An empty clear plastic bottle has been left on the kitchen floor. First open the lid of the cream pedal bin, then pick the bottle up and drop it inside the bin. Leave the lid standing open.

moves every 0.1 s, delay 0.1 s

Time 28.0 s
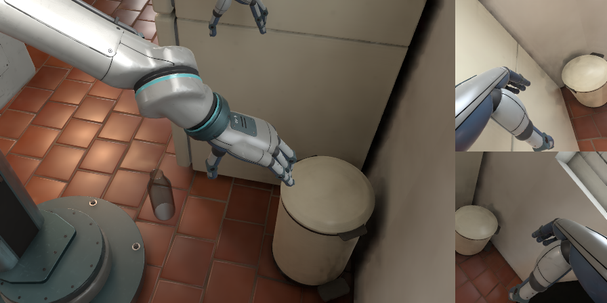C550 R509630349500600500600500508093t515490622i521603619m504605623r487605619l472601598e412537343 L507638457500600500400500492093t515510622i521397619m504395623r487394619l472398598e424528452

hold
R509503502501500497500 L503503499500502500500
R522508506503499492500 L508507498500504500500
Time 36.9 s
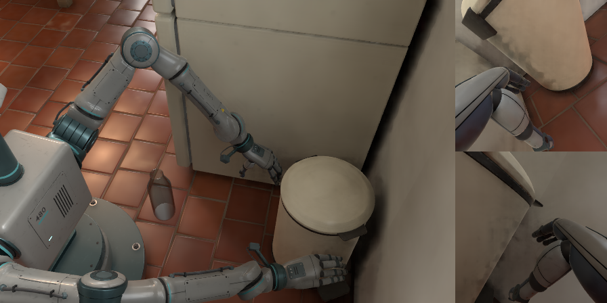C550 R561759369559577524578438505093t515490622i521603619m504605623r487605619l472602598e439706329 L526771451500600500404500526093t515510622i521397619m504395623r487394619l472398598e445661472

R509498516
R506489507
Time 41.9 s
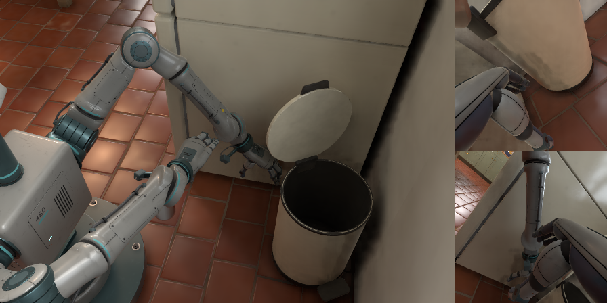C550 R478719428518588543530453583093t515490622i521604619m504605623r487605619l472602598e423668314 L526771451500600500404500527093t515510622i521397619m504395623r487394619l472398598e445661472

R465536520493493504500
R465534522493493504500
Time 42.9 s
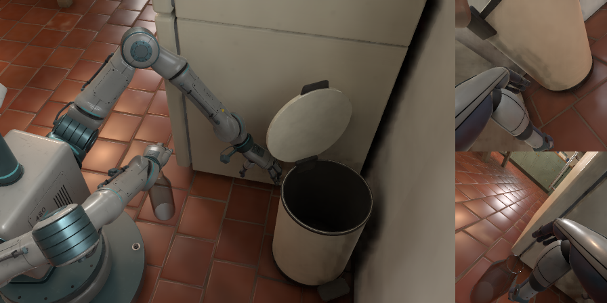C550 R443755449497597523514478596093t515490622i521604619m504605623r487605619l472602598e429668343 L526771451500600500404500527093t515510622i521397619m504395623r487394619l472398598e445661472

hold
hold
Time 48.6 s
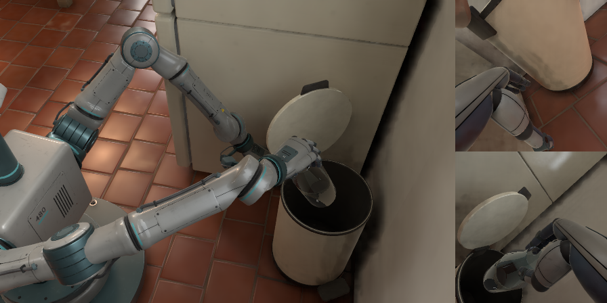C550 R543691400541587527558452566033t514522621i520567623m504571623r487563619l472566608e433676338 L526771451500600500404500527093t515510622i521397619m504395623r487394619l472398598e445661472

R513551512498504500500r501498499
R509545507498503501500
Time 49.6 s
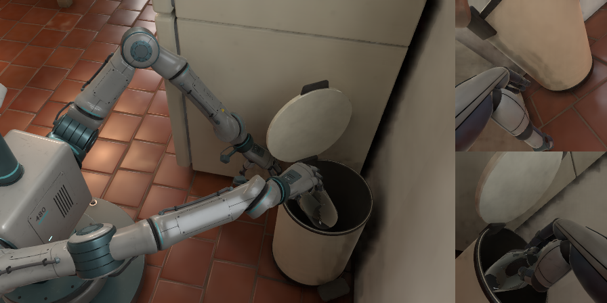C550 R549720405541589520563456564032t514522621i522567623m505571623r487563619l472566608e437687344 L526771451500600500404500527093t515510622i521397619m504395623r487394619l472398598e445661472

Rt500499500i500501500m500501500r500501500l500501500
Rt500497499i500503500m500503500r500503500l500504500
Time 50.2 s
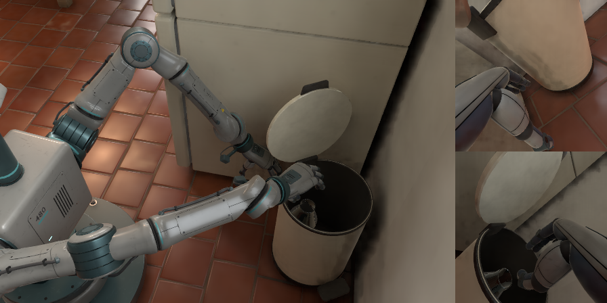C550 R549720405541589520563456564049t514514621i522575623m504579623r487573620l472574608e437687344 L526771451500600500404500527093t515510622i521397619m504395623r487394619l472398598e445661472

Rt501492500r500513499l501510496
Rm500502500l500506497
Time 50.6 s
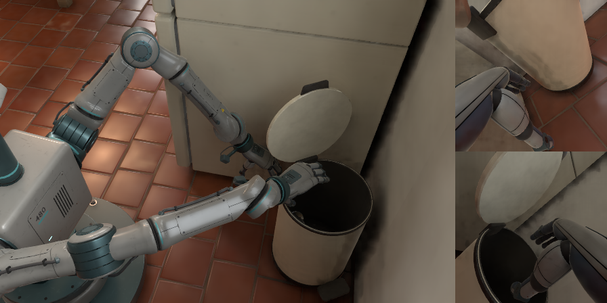C550 R549720405541589520563456564085t515497622i522597621m504598623r488597619l472594602e437687344 L526771451500600500404500527093t515510622i521397619m504395623r487394619l472398598e445661472

hold
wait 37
R499498499
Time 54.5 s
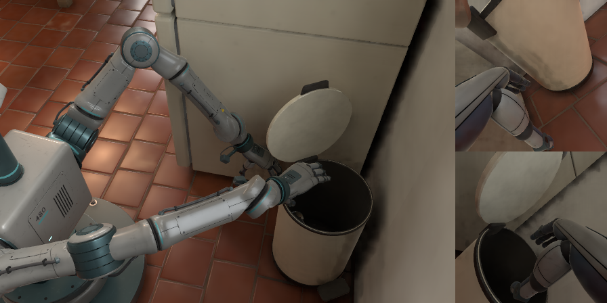C550 R549720405541589520563456564085t515497622i522597621m504597623r487598619l472596601e437687344 L526771451500600500404500527093t515510622i521397619m504395623r487394619l472398598e445661472

R492487496
R483476492
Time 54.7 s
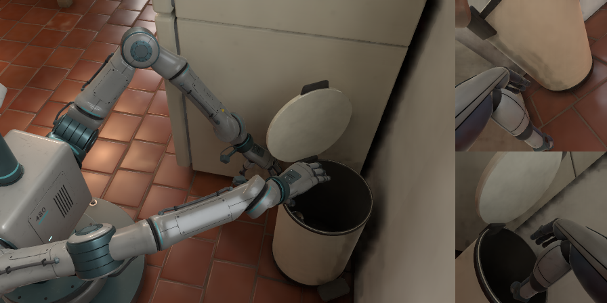C550 R549719405541589520563456564085t515497622i522597621m504597623r487598619l472596601e437687344 L526771451500600500404500527093t515510622i521397619m504395623r487394619l472398598e445661472

R472470488500499500500
R463471484
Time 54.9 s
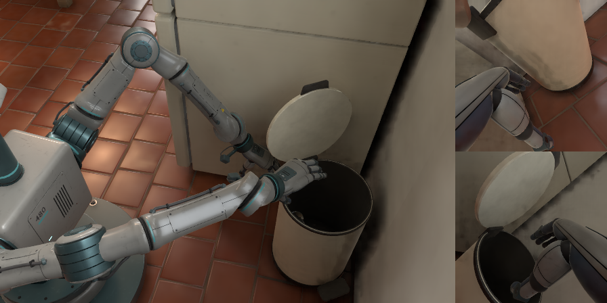C550 R544713403542589520563456564085t515497622i522597621m504597623r487598619l472597601e435680339 L526771451500600500404500527093t515510622i521397619m504395623r487394619l472398598e445661472

R459471482e470457465
R458473482500500501500
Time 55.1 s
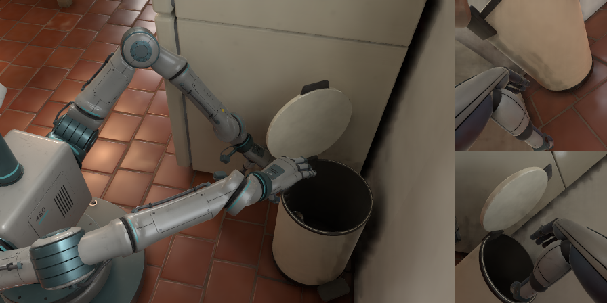C550 R536707399542589520563456564085t515497622i522597621m504597623r487598619l472597601e429670332 L526771451500600500404500527093t515510622i521397619m504395623r487394619l472398598e445661472

R464479486
R472484490
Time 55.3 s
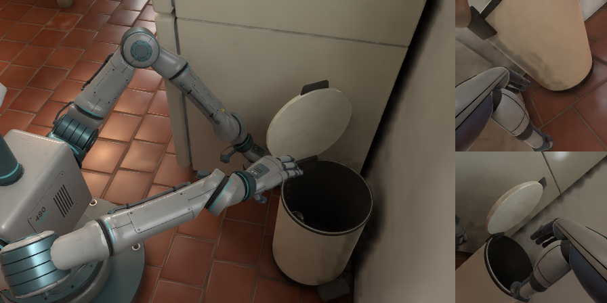C550 R527701395542589520563456564085t515497622i522597621m504597623r487598619l472597601e422661325 L526771451500600500404500527093t515510622i521397619m504395623r487394619l472398598e445661472

R485493495
R494497498
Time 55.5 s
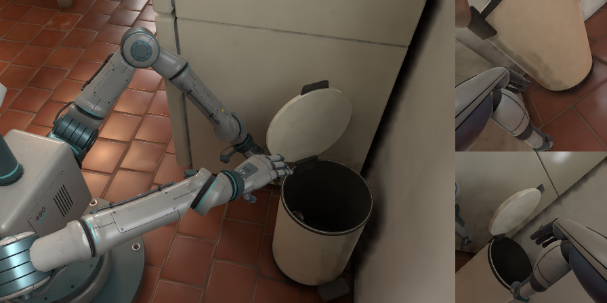C550 R522699394542589520563456564085t515497622i522597621m504597623r487598619l472597601e417656322 L526771451500600500404500527093t515510622i521397619m504395623r487394619l472398598e445661472

hold
hold
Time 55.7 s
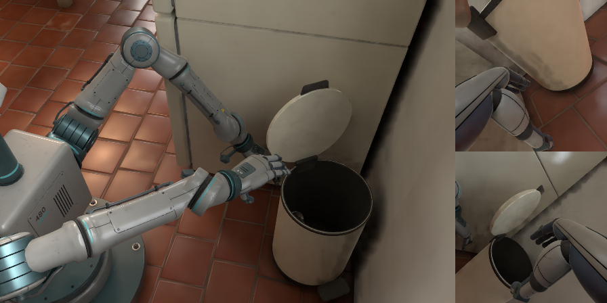C550 R521698394541589520563456564085t515497622i522597621m504597623r487598619l472597601e416655321 L526771451500600500404500527093t515510622i521397619m504395623r487394619l472398598e445661472

hold
hold
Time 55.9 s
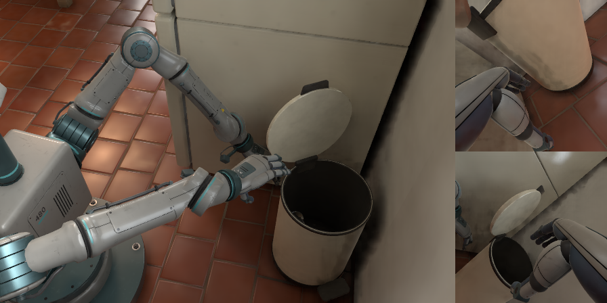C550 R521698394541589520563456564085t515497622i522597621m504597623r487598619l472597601e415655321 L526771451500600500404500527093t515510622i521397619m504395623r487394619l472398598e445661472

hold
hold
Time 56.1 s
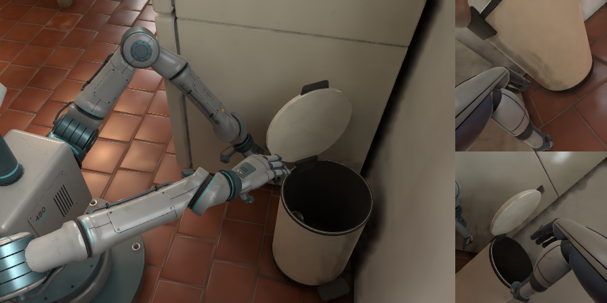C550 R521698394541589520563456564085t515497622i522597621m504597623r487598619l472597601e416655321 L526771451500600500404500527093t515510622i521397619m504395623r487394619l472398598e445661472

hold
hold
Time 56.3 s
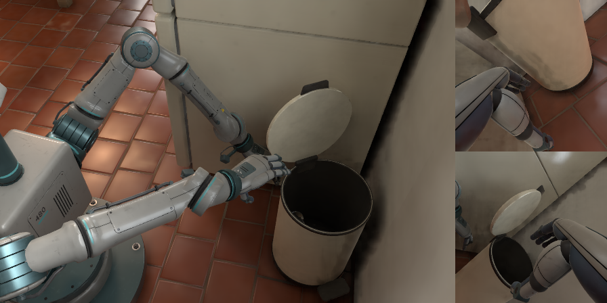C550 R521698394541589520563456564085t515497622i522597621m504597623r487598619l472597601e416655321 L526771451500600500404500527093t515510622i521397619m504395623r487394619l472398598e445661472

hold
hold
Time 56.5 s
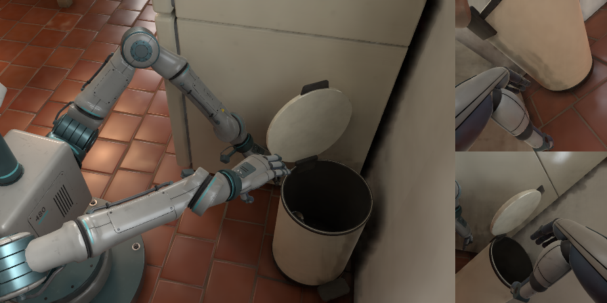C550 R521698394541589520563456564085t515497622i522597621m504597623r487598619l472597601e416655321 L526771451500600500404500527093t515510622i521397619m504395623r487394619l472398598e445661472

done
